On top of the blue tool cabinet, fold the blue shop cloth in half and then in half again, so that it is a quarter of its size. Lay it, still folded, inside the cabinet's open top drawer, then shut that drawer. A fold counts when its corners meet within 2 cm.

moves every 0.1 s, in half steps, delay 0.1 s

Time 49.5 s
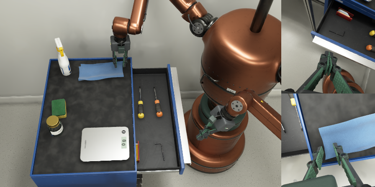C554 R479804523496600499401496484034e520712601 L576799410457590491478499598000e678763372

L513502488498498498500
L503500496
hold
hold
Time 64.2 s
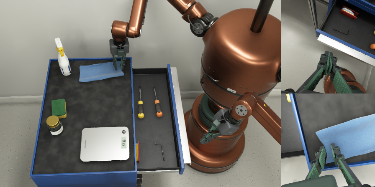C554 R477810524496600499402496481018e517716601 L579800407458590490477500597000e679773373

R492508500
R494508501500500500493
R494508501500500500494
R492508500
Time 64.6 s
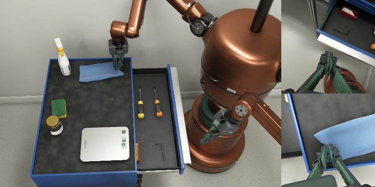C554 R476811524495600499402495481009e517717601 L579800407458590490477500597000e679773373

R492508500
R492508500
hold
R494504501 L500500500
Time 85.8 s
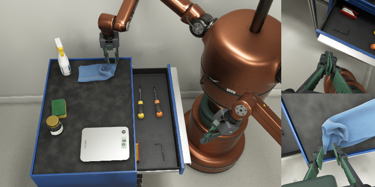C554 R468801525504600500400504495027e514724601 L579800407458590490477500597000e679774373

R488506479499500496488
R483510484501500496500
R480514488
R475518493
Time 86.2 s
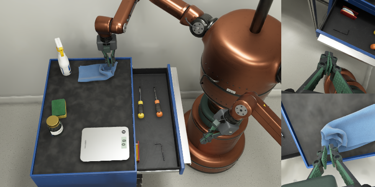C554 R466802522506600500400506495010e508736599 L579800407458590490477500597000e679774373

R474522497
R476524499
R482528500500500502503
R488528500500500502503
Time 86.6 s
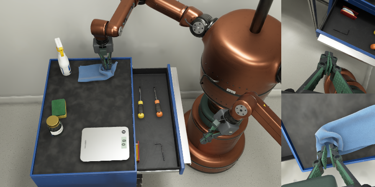C554 R462806521507600501400507495010e505744597 L579800407458590490477500597000e679774373

R496528499
R500520500500500500496
R502512500500500500504
R506506501500500502500
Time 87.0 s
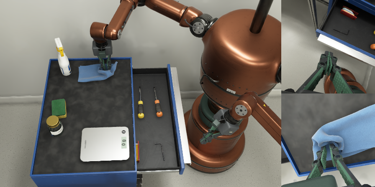C554 R460810521506600501400506495011e504746597 L579800407458590490477500597000e679774373

R512506500499500504516
R516506501
R516506501500500502514
R516506501500500502500
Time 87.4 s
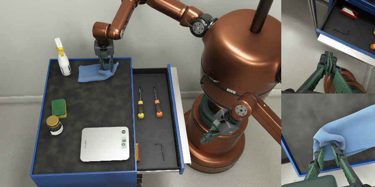C554 R462810521504600500400504495028e505744598 L579800407458590490477500597000e679774373

R516508501502500502516
R516508501
R518508502500500498515
R518508502500500498500
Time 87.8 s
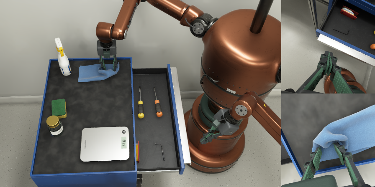C554 R464810521501600500400501495048e507741599 L579800407458590490477500597000e679774373

R518508502500500498515
R516508501
R516508501500500498514
R516508501
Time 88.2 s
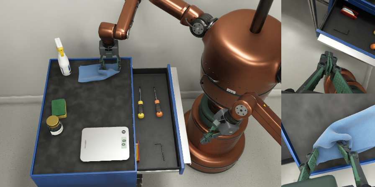C554 R467810521501600500400501495068e508738600 L579800407458590490477500597000e679774373

R516510501
R512510500500500500500
R510508502500500502500
R506494501
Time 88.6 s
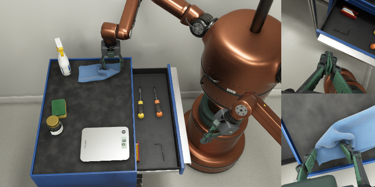C554 R469811521500600500400500495076e509735601 L579800407458590490477500597000e679774373

R505478503
R506462509
R509454516
R510458520500500498500
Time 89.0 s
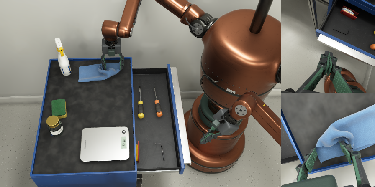C554 R470807522500600500400500495076e511731601 L578800407458590490477500597000e679774373

R510464519
R505476513
hold
hold
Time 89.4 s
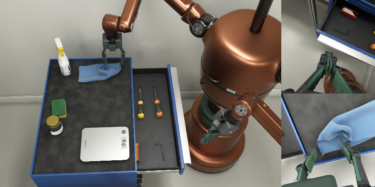C554 R471801525500600500400500495076e516719601 L579800407458590490477500597000e679773373

R502500500
hold
hold
R498498502498522498487
R495498503498546498473
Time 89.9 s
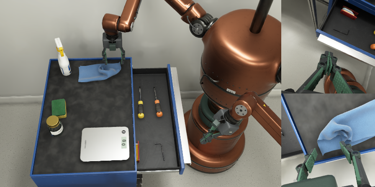C554 R471801525500600500400500495076e516718601 L579800407458590490477500597000e679774373

R491498504497564495500
R491498506497568495468
R491498506497570495500
R492498507499570496472
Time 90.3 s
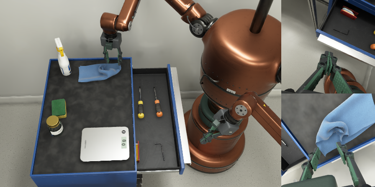C554 R470801526503600498403503526050e517718601 L579800407458590490477500597000e679774373

R491498506499570496500
R491498506499568496478
R491500504497566495500
R493504503496558497493
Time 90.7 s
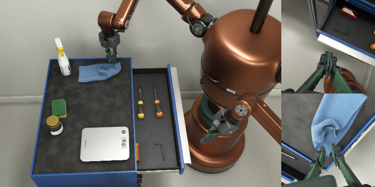C554 R468801527504600496423506563016e517716600 L579800407458590490477500597000e679774373

R494514501498540498500
R492524500
R490534498500506500500
R491538496
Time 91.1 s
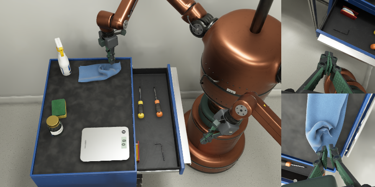C554 R467803527505600494442508581008e517716600 L579800407458590490477500597000e679774373

R495538497
R498532498
R500522500
R502512498500500500511
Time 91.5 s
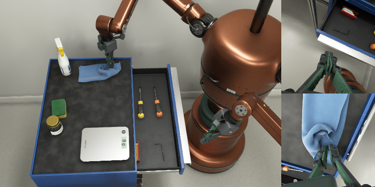C554 R466809527505600494443508582008e515722601 L579800407458590490477500597000e679774373

R505506495502500502500
R508504489505500503523
R509504488505500503500
R509504486505500503522e485538505
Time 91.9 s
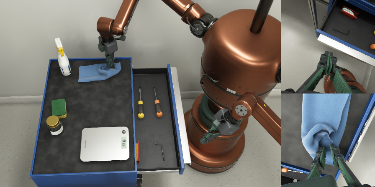C554 R466810526503600495443506582021e514724601 L579800407458590490477500597000e679773373

R511504486e487538505
R512506484502500502518e487536503
R511506486
R511506486502500500520
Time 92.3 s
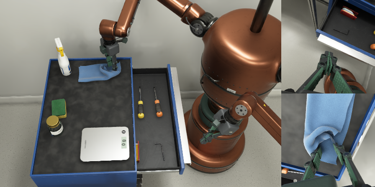C554 R468810523501600497443503582047e512730602 L579800407458590490477500597000e679773373

R511506486
R511506486500500500518
R511506486500500500500
R512508484500500500519
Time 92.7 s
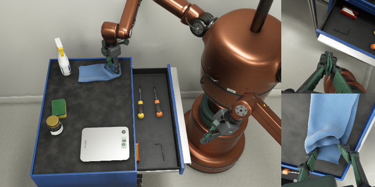C554 R470811521501600498443502582072e510735602 L579800407458590490477500597000e679773373

R511508486
R511508486
R508508491502500500500
R506506493
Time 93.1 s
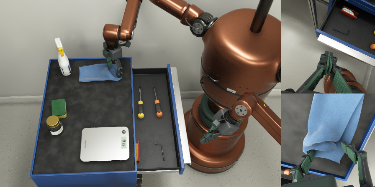C554 R471811519500600499443501582092e508739601 L579800407458590490477500597000e679773373

R503492496
R502476498
R500458500
R500448500
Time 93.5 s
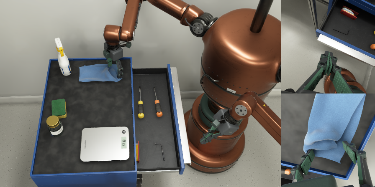C554 R472810518500600500443500582092e508740600 L578800407458590490477500597000e679773373

R502450500
R500458500
R500472502
R500484500
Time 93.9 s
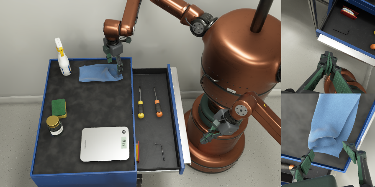C554 R472802518500600499443501582092e508736600 L579800407458590490477500597000e679773373

hold
hold
hold
R492502500502474500494
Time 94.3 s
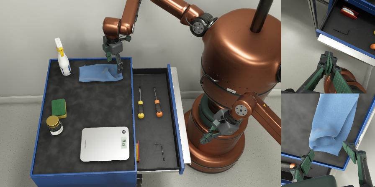C554 R472800518500600499443501582092e508736600 L579800407458590490477500597000e679773373

R481504502502446500488
R473506501500426500500
R469506502500422500486
R469506500500422500500
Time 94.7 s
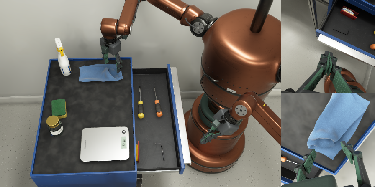C554 R469801518500600500421500561078e507739599 L579800407458590490477500597000e679773373

R469508502502422502493
R469510502500422502500
R471510504500422502491
R471512504500426502500
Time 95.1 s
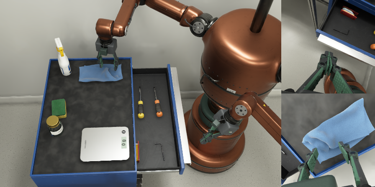C554 R463802518500600500402500518067e505745597 L579800407458590490477500597000e679773373

R473514504502432500500
R479510502502454500500
hold
hold
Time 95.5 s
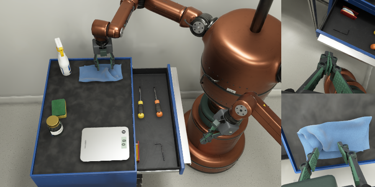C554 R459805518500600500402500483062e503749596 L579800407458590490477500597000e679773373

R500500500500498502500
hold
hold
hold
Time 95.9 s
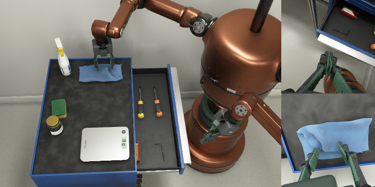C554 R459805518500600500402500481062e503750596 L579800407458590490477500597000e679773373

R502510502500504500500
R502522502
R502530502500506498500
R500528500
R500522500
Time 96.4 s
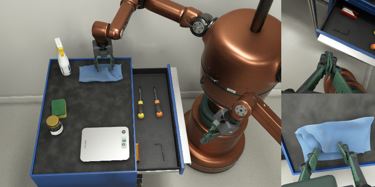C554 R459808519500600500402500483062e503750596 L579800407458590490477500597000e679773373

R500516500
hold
hold
R500508500500500500500
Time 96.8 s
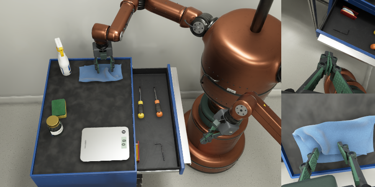C554 R459810519500600500401500484062e503752596 L579800407458590490477500597000e679773373

hold
hold
R500506500
R502506500500500498503
hold
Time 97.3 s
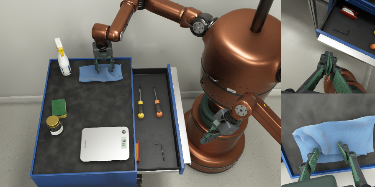C554 R458810519500600500401500484062e503752596 L579800407458590490477500597000e679773373

R504506503500500498508
R505506505
R507506508500498500509
R508506510
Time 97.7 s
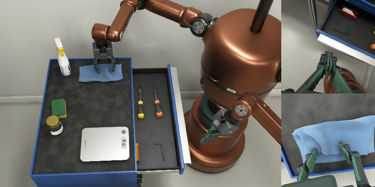C554 R459811519501600500401501484073e503752596 L579800407458590490477500597000e679773373

R508506510500498500510
R508506510
R507508508500498498510
R509508508
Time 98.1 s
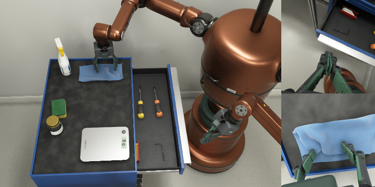C554 R460811520500600500401500483087e504750598 L579800407458590490477500597000e679773373

R509508508500498498509
R508508510
R508508510500500500509
R508508510
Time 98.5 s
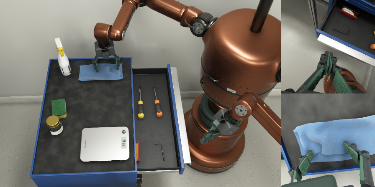C554 R461812521501600500402501482100e505748599 L579800407458590490477500597000e679773373

R508508510500498500508
R508508510
R507506508500498500503
R507506508
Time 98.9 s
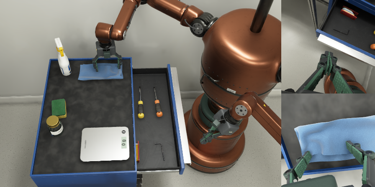C554 R462813523500600500402500481113e507746601 L579800407458590490477500597000e679773373

R505506505
R503506505500500498500
hold
hold
